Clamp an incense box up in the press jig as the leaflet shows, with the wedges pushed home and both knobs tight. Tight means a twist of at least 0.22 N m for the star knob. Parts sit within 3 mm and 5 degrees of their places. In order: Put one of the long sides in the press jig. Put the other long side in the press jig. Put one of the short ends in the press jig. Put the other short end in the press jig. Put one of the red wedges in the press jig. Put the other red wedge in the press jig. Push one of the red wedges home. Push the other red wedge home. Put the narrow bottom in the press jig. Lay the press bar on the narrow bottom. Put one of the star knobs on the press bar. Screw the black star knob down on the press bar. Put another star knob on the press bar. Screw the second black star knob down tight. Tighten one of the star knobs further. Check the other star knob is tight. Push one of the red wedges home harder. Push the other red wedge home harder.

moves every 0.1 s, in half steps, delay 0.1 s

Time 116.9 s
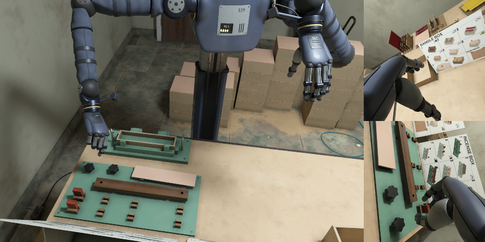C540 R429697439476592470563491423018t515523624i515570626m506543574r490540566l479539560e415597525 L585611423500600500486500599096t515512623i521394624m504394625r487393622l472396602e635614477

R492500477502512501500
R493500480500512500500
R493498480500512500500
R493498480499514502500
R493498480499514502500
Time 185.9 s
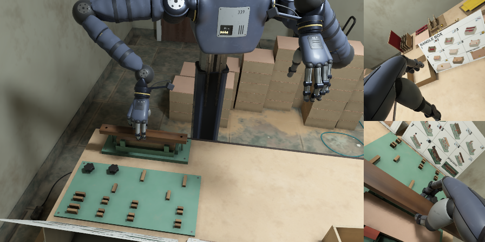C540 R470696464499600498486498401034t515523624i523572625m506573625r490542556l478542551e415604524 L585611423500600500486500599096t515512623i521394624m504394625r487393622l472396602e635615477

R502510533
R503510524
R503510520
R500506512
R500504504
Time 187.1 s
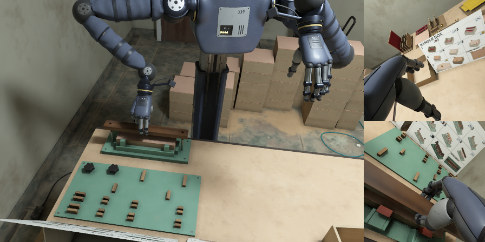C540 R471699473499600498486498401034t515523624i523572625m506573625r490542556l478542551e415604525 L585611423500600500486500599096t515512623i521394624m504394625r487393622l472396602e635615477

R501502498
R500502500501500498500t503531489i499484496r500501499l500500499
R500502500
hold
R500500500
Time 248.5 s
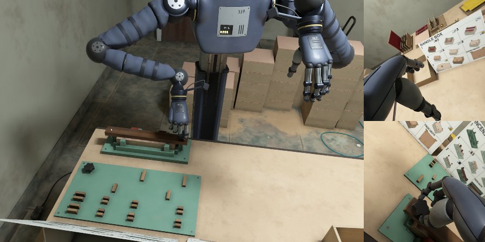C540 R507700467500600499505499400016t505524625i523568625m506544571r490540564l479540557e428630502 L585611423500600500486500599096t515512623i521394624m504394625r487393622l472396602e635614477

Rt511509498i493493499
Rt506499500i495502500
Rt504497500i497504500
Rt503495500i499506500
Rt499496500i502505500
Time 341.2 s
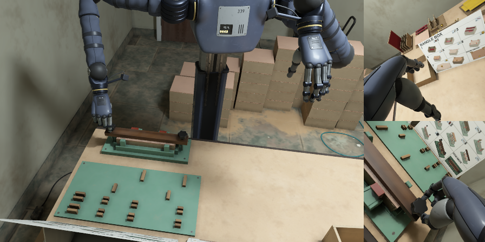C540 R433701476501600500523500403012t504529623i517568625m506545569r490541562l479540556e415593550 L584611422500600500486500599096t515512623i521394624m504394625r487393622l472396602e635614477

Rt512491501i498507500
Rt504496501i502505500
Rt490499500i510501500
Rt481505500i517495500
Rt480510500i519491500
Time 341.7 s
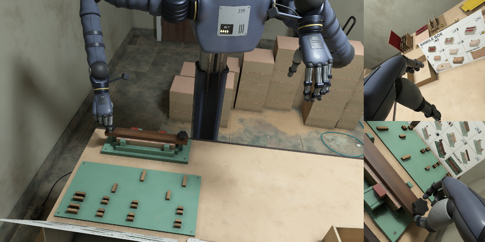C540 R434700477501600500522500402025t513520624i517575625m506545569r490541562l479540556e415593551 L585611423500600500486500599096t515512623i521394624m504394625r487393622l472396602e635614477

Rt488511500i512490500
Rt498511500i502490499
Rt507512500i495488498
Rt509512500i492488498
Rt510506500i493491498
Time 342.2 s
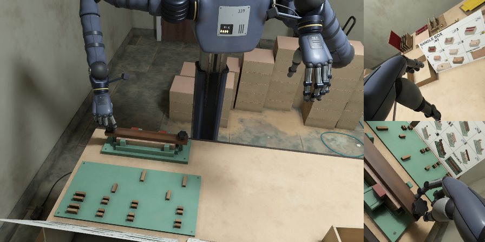C540 R434701477501600500522500402006t496533624i534564625m506545569r490541562l479540556e415593551 L585611423500600500486500599096t515512623i521394624m504394625r487393622l472396602e635614477

Rt510505500i493492498
Rt512504500i492493497
Rt513504499i491493497
Rt516504499i490493497
R497500501t517504499i489493497
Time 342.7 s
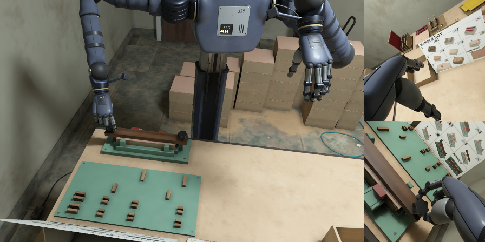C540 R434701477501600500523500403008t498532624i530566625m506545569r490541562l479540556e415593551 L585611423500600500486500599096t515512623i521394624m504394625r487393622l472396602e635614477

Rt518506498i490492497
Rt518508498i491491497
hold
Rt510505499i498493498
Rt509497501i500501500
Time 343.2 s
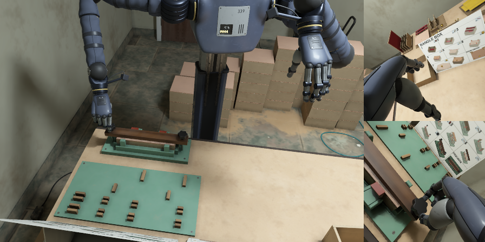C540 R433701476500600500522500403013t508528623i515568625m506545569r490541562l479540556e415593551 L584611423500600500486500599096t515512623i521394624m504394625r487393622l472396602e635614477

Rt508491501i499507500
hold
Rt504496500
Rt500499500i500502500
Ri501501500
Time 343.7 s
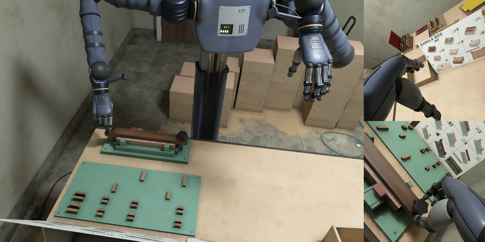C540 R434701477501600500522500402025t516520624i514575625m507545569r490541562l479540556e415593551 L585611423500600500486500599096t515512623i521394624m504394625r487393622l472396602e635614477

Rt500501500i500499500
Rt500499500i500499500m500500502r500500501
Ri501499501m500499505r500500502l500500502
Ri501500501
Rt500498500i501502500r499500502
Ri500502500r500499502l500499502
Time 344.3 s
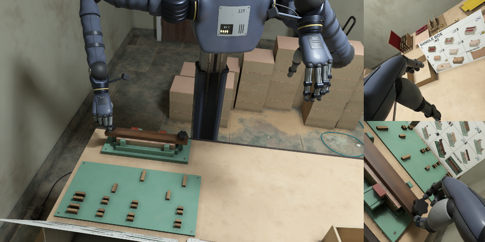C540 R434701477501600500522500402025t515519624i515575625m506544573r490541564l478540557e415593551 L585611423500600500486500599096t515512623i521394624m504394625r487393622l472396602e635614477

Rl500500501
R501502498l500500501
hold
R500502500
Rl501499501
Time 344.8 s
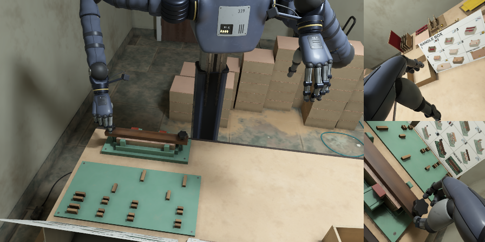C540 R434701476501600500522500402028t515517624i515577625m506543574r490540566l478540559e415594551 L585611423500600500486500599096t515512623i521394624m504394625r487393622l472396602e635614477

R502502501
hold
hold
R499500502
R499502502
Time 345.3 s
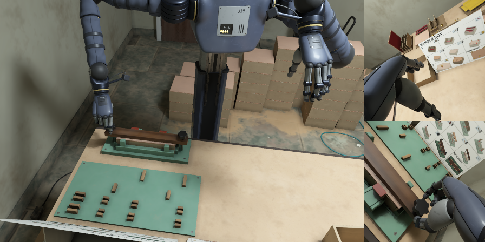C540 R434701477501600500522500402028t515517624i515577625m506543574r490540566l479539560e415594551 L585611423500600500486500599096t515512623i521394624m504394625r487393622l472396602e635614477

hold
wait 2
R500502500
hold
hold
R502498501
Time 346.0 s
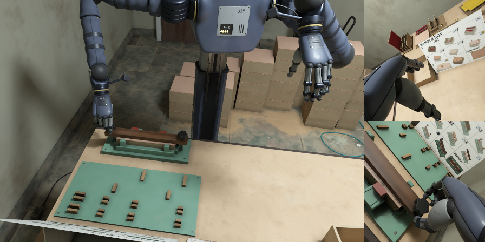C540 R434702477501600500522500402028t515517624i515577625m506543574r490540566l479539560e415595551 L585611423500600500486500599096t515512623i521394624m504394625r487393622l472396602e635614477

R502496501
R500494500
R500496500
R500496500
R500496500
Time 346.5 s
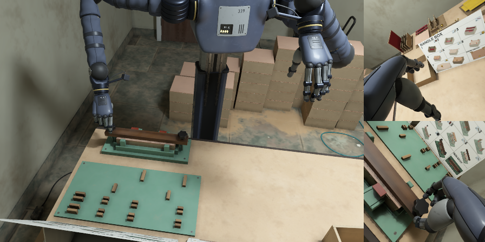C540 R434701477501600500522500402028t515517624i515577625m506543574r490540566l479539560e415594551 L585611423500600500486500599096t515512623i521394624m504394625r487393622l472396602e635614477

hold
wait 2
Rt500505500i500495500
hold
Ri500495500
Rt500499500i500495500
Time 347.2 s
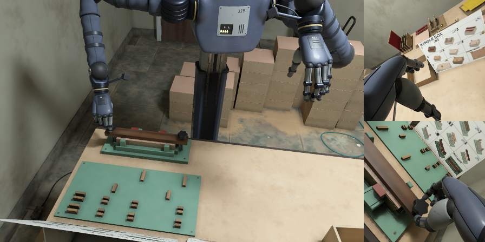C540 R434701477501600500522500402023t515520624i515573625m506543574r490540566l479539560e415593551 L585611423500600500486500599096t515512623i521394624m504394625r487393622l472396602e635614477

Ri500495500
Rt500499500i500499500
Rt500505500i501495499m500500499l500500499
Rt500508499i501493498m500500497r500500497l500500497
Rt500506500i500495499
Rt500506499i500494499m500500497
Rt500506499m500500497r500500497l500500497
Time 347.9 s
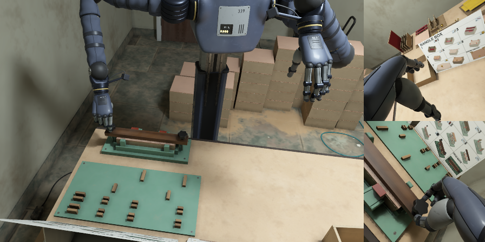C540 R434701477501600500522500402021t515521624i515570625m507544571r490540563l479539557e415593551 L585611423500600500486500599096t515512623i521394624m504394625r487393622l472396602e635614477

Rt500507499i501493499m500500497
Rm500500497r500500497
Rt500507499m500500497l500501498
Ri501492499m500500497r499501498
Rt500508499
Rm500501498r500501498l500501499
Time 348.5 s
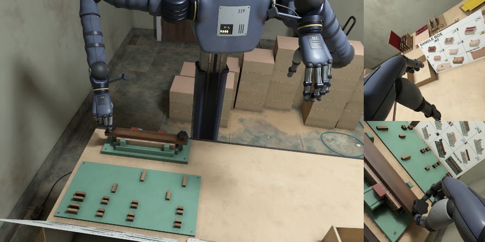C540 R434701477501600500522500402021t515521624i515570625m507544566r490540559l479540554e415593551 L585611423500600500486500599096t515512623i521394624m504394625r487393622l472396602e635614477

Ri501492498m500501498r500501498l500501499
hold
Rt500509498i501491498l500501499
Rm500500499r500501499l500501499
hold
Rr500501499
Rt500510498i501490498
hold
Ri502490498
hold
hold
Rt500511498i501488497
Rt501513498i502487497
hold
Ri502487497
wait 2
R500498500500506500500t501520495i503480494
R502498501500510500500t502525493i504475492
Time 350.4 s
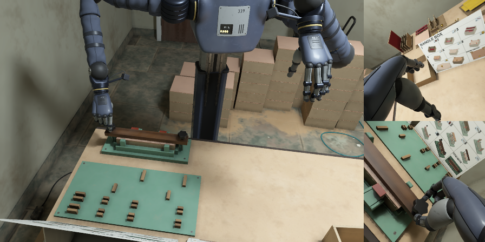C540 R434701477501600500522500402020t516522624i515570625m507545563r490543556l478542551e415593551 L585611423500600500486500599096t515512623i521394624m504394625r487393622l472396602e635614477

R502500501500512500500
R502500501500514500500t502527492i503474491
R502500501500514500500
R503500499500512500500t504526492
R500500500500512500500
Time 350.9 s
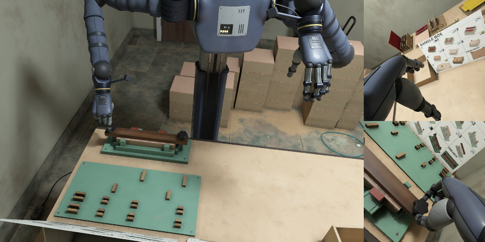C540 R434701477501600500510500401019t513523624i514569625m507545563r490543556l478542551e416601560 L585611423500600500486500599096t515512623i521394624m504394625r487393622l472396602e635614477

R500500500500514500500
R500500500500514500500t508526493i504475492
R500500500500512500500
R500500500500508500500
R500500500500506500500t510527492i504476492
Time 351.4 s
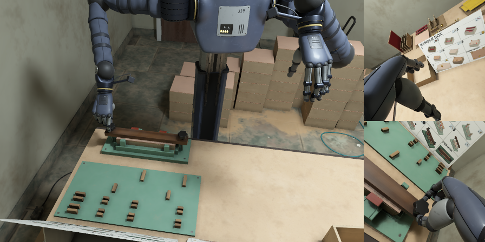C540 R434701477501600500499500400019t510522624i515568625m507545563r490543556l478542551e418607565 L585611423500600500486500599096t515512623i521394624m504394625r487393622l472396602e635614477

hold
R499500502500504500500
R500500500500506500500t512527492
R502500501
R502498501500504500500
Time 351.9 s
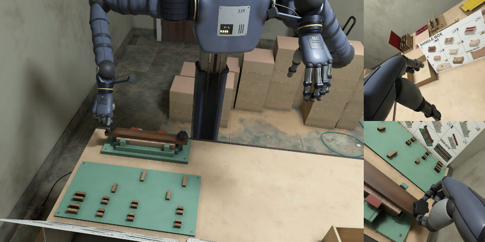C540 R434701477501600500495500400018t510523624i515568625m507545563r490543556l478542551e419609566 L585611423500600500486500599096t515512623i521394624m504394625r487393622l472396602e635614477

R502500501500506500500
hold
R501498503500504500500t513527492i503477492
R500498500500506500500
R500500500
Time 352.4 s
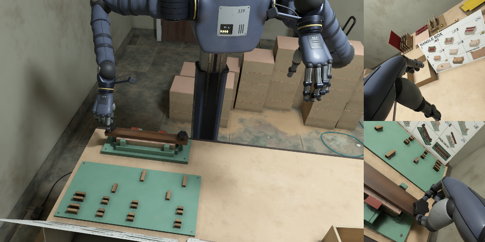C540 R434701477501600500493500400018t512523624i515568625m507545563r490543556l478542551e420610567 L585611423500600500486500599096t515512623i521394624m504394625r487393622l472396602e635614477

R499498502500504500500
R499498502500506500500
hold
R499500502500506500500t512527492
hold
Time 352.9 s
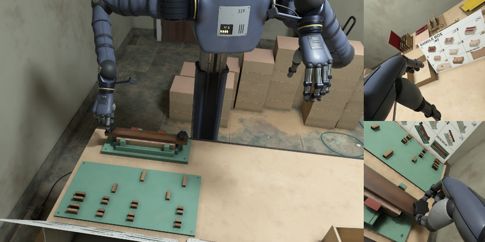C540 R434701477501600500490500401018t513523624i515568625m507545563r490543556l478542551e420612568 L585611423500600500486500599096t515512623i521394624m504394625r487393622l472396602e635614477

R499500502500506500500
R500500500500500500500
hold
hold
hold
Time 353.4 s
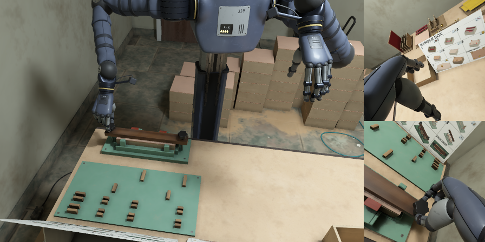C540 R434701477501600500489500401018t514523624i515568625m507545563r490543556l478542551e420612568 L585611423500600500486500599096t515512623i521394624m504394625r487393622l472396602e635614477

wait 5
Rt512527491
Rt508516496i502486496
Rt501503500i500498500
Rt500499500i500501500
Rt500497500i500502500
Rt500497500i500503500
Rt500494500i500506500m500500502r500499501l500499501
Rt501494500i500508500m500499506r500498504l500500503
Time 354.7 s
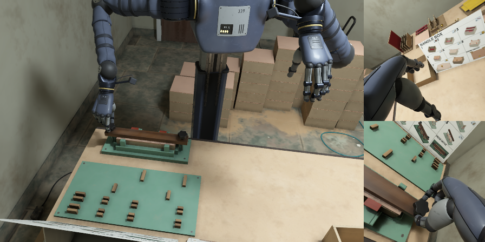C540 R434701477501600500488500401022t514520624i515571625m507545563r490543556l478542551e420612569 L585611423500600500486500599096t515512623i521394624m504394625r487393622l472396602e635614477

Rt501496500i500506500m500498507r500499504l501498505
Rm500499507r500497504l500499503
Rm500500505r500499505l501498504
R500498500m500501504l501499504
R500494500r500501504l501499503
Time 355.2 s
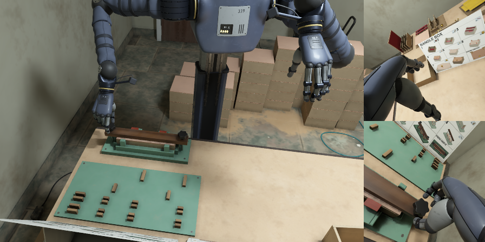C540 R434701477501600500488500401031t515515624i515578625m507543572r490539562l478540556e420612569 L585611423500600500486500599096t515512623i521394624m504394625r487393622l472396602e635614477

R500488500r500500502l500500502
R500480500
R504476500r500500501
R514474499
R524476497
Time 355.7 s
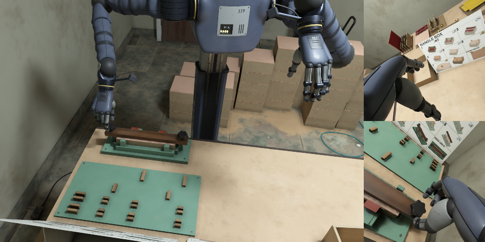C540 R434697477501600500488500401031t515515624i515578625m507544574r490540566l479539560e420610569 L585611423500600500486500599096t515512623i521394624m504394625r487393622l472396602e635614477

R537480495
R545486493
R554492493
R561496493e501532487
R568498492500498500500
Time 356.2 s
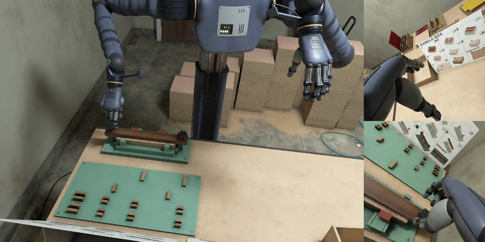C540 R445692475501600500488500401031t515515624i515578625m507544574r490540566l479539560e421612569 L585611423500600500486500599096t515512623i521394624m504394625r487393622l472396602e635614477

R574498490e489520457
R574498490502500501500e470474413
R574500490
R576502491
R577502490
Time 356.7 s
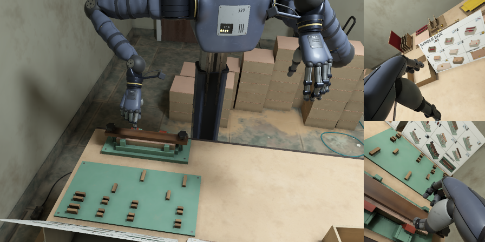C540 R464692473500600500489500401031t515515624i515578625m507544574r490540566l479539560e415610550 L585611423500600500486500599096t515512623i521394624m504394625r487393622l472396602e635614477

R577500488500500500500e511472348
R578500491e526488354
R578498491e539504368
R577496490e544516387
R576498491500498500500e548528405
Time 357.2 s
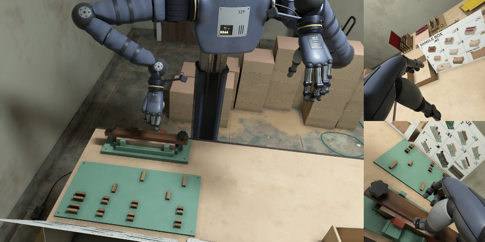C540 R485692470500600500489500401031t515515624i515578625m507544574r490540566l479539560e419604510 L585611423500600500486500599096t515512623i521394624m504394625r487393622l472396602e635615477

R573502492e548538421
R569506495e547546435
R559512496
R541522495
R525530496
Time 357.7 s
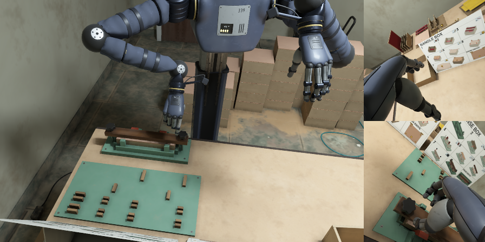C540 R504693467500600500490500401031t515515624i515578625m507544574r490540566l479539560e432614489 L585611423500600500486500599096t515512623i521394624m504394625r487393622l472396602e635614477

R510530499
R502524501
R499518502
R500510500
hold
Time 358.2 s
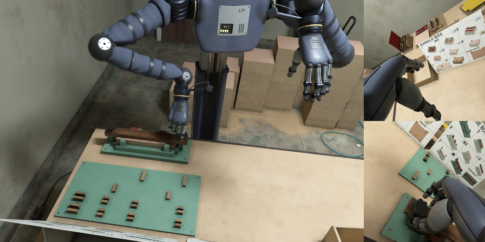C540 R507700467500600500490500401031t515515624i515578625m507544574r490540566l479539560e436619485 L585611423500600500486500599096t515512623i521394624m504394625r487393622l472396602e635614477

hold
Rt500503500i500498500
R499500502t500505500i500495500
Rt500505500
Rt500505500i500495500
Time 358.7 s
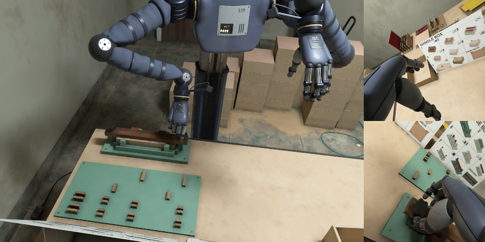C540 R507701467500600500490500401027t515518624i515575625m507544574r490540566l479539560e436619485 L585611423500600500486500599096t515512623i521394624m504394625r487393622l472396602e635614477

Rt500504500i500495500
Rt500504500i500495500
Rt500501500i500495500
Ri500499500
Rt501510498i501491498m500500499r500500499l500500499
Rt501520495i502482494m500500497r500500497l501500497
Rt502526492i503475491
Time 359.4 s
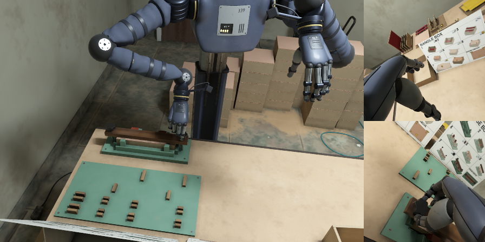C540 R507701467500600500490500401019t515522624i516569625m507544574r490540566l479539559e436619485 L585611423500600500486500599096t515512623i521394624m504394625r487393622l472396602e635614477

Ri503476492m500500497r500500497
Rt502526492i504476492m500500497r500500497l501500497
Rm500500497r500500497
Rm500500497r500500497
Rm500500497r500500497l500500498
hold
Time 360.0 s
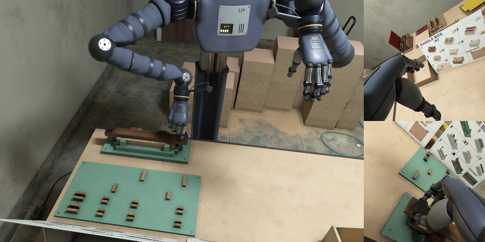C540 R507701467500600500490500401017t515523624i516568625m507544568r490540561l480539555e436619485 L585611423500600500486500599096t515512623i521394624m504394625r487393622l472396602e635614477

R500500500500502500500m500500497r500501497l500501498
R500500500500506500500
R500500500500506500500
R500500500500506500500m500501498r499501499l500501499
R500500500500506500500
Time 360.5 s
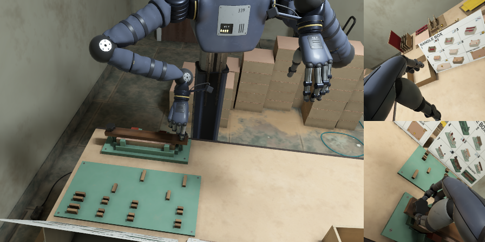C540 R507701467500600500486500401017t515524624i516568625m507544564r491541557l479540552e437620484 L585611423500600500486500599096t515512623i521394624m504394625r487393622l472396602e635614477

R500498500500506500500
R500500500500508500500t504525493r500501499l500501499
R500500500500508500500
R500500500500506500500
R500500500500506500500
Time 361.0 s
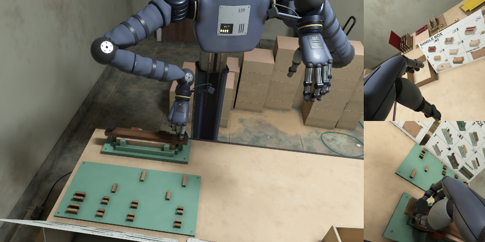C540 R507701467500600500480500402018t514523624i517568625m507545563r490542556l478542551e438621484 L585611423500600500486500599096t515512623i521394624m504394625r487393622l472396602e635614477

R500500500500508500500
R500500500500508500500e508500490
R500500500500506500500t506525493r500501500
R500500500500506500500
R500500500500506500500
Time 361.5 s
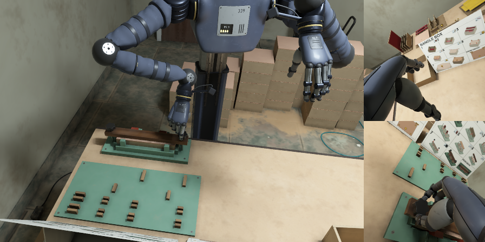C540 R507701467500600500474500403018t514523624i517568625m507545563r490542556l478542551e439622482 L585611423500600500486500599096t515512623i521394624m504394625r487393622l472396602e635614477

R501500498500508500500
R501500498500508500500
R501500498500506500500
R500500500500506500500
R500500500500508500500t506526492
